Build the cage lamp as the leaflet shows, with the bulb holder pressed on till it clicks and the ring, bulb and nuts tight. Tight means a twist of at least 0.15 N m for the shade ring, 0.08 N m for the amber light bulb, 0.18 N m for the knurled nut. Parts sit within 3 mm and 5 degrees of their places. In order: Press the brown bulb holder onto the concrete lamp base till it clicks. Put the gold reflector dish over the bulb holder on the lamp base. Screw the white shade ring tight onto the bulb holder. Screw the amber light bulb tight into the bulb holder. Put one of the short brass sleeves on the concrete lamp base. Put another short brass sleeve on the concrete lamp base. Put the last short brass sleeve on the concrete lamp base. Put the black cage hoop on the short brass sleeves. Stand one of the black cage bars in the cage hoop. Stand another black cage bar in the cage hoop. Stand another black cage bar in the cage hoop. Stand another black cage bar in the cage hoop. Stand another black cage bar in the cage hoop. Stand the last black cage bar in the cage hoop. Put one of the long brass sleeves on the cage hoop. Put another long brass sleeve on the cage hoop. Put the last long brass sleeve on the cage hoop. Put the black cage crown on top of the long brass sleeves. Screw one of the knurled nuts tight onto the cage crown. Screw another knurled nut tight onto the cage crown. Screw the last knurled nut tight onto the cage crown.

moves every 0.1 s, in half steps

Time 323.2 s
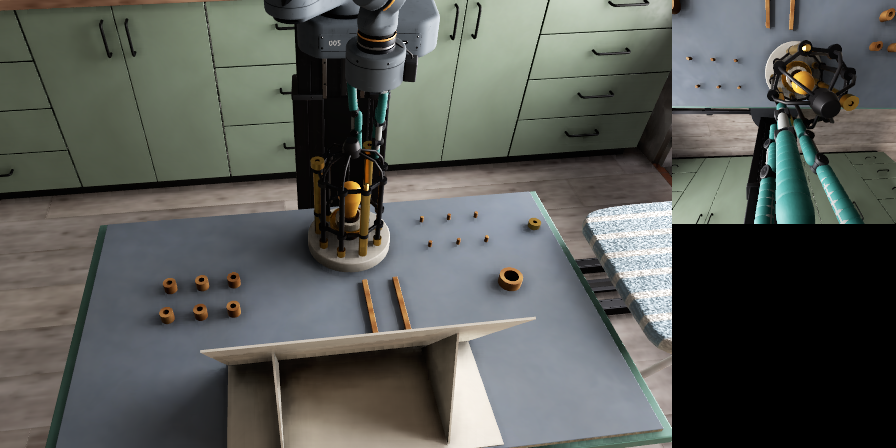C544 R514664475500600499447499415031e494541501

R498500500502392500500
R500502500502392502500
R500502500500392500500
R500500500500390500500
R498498500500390500500
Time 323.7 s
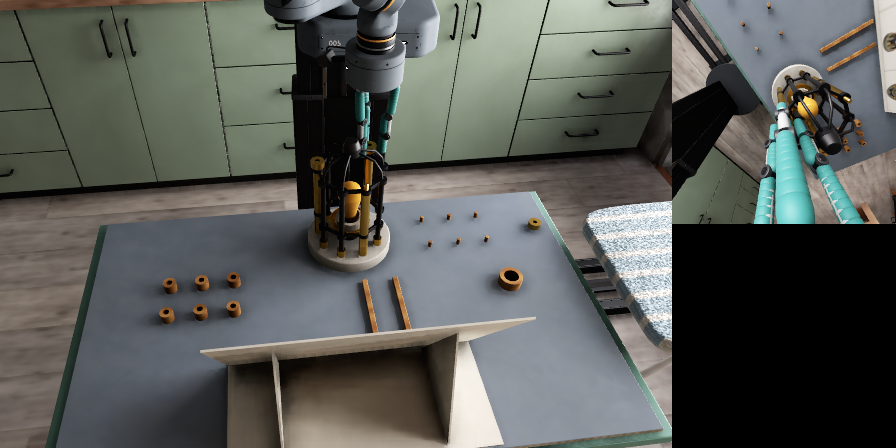C544 R514664475500600500546499411031e494541501

R500500500500392500500
R500500500500392500500
R500500500500392502500
R500500500500392502500
R502500500500392500500
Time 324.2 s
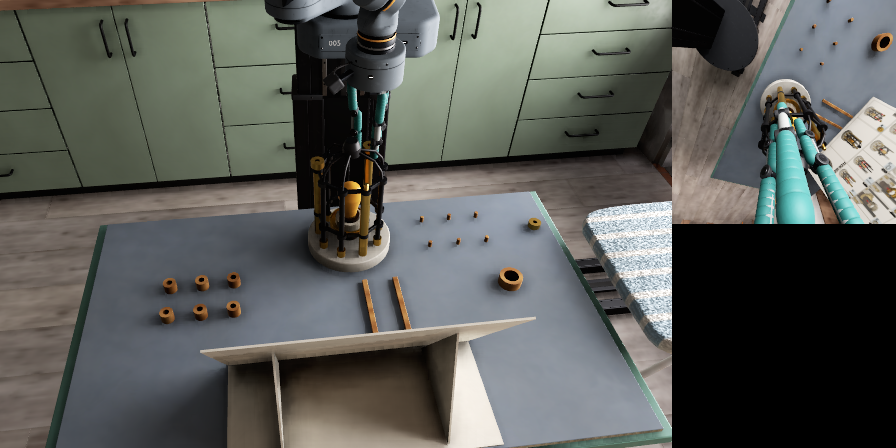C544 R514664475500600500600500492031e495541501

R500500500500416500488
R500500500500460500500
R500500500500490500500
hold
hold
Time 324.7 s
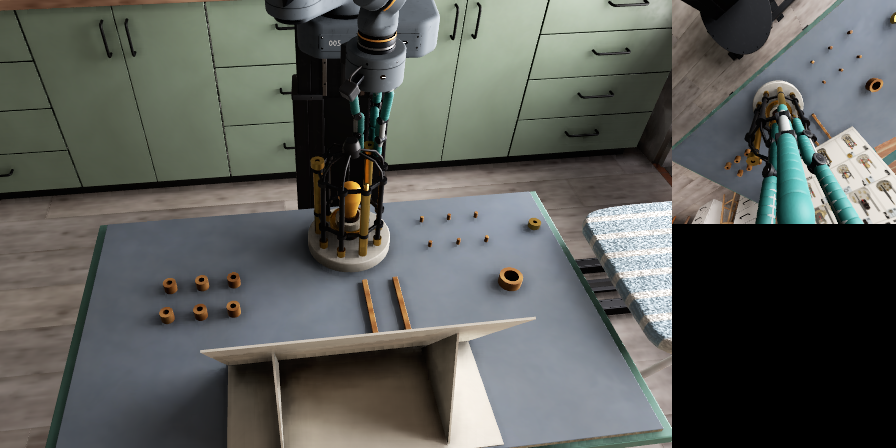C544 R514664475500600500598500521024e495541501

hold
R500500500500526500494
R500502500500572500500
R500502500500606500500
R500502500500616500500e495506503
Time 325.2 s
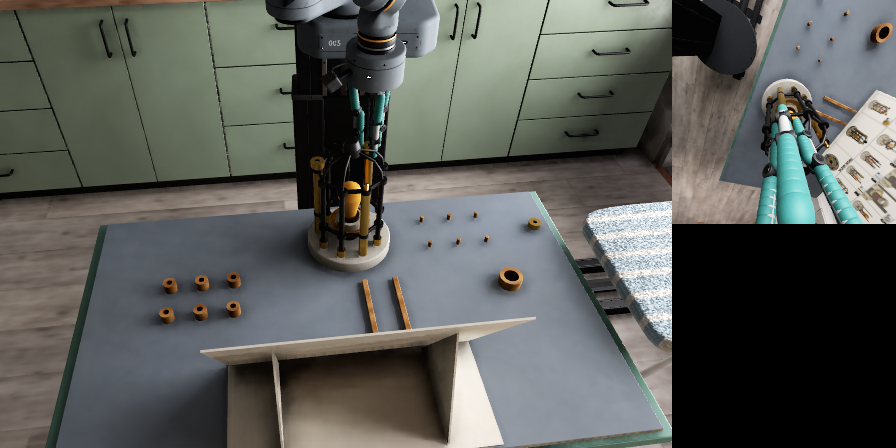C544 R514664475500600500593500464023e495541501

R500502500500618500500
R500502500498618500500
R500502500498616500500
R500502500500616500500
R500502500500616500500
